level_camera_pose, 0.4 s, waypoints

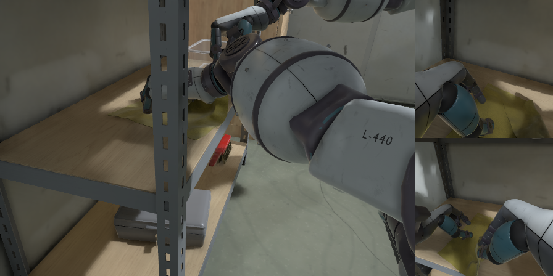R 44 191 740, -19 85 -49, -97 -7 25, 0, tips 21 50 154, 25 66 155, 9 56 78. L -89 271 675, -24 73 63, 96 10 25, 20, tips 22 -29 153, 23 -86 155, 9 -54 93. Camera 757, 2 45 89, 100 -4 0
R511548435481585451403493525000t500500500i500500500m500500500 L478568419476573563596510525020t500500500i500500500m500500500

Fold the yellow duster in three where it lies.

Rt502517494i503482493 L479568420477572566597510523021i500501500m499500500
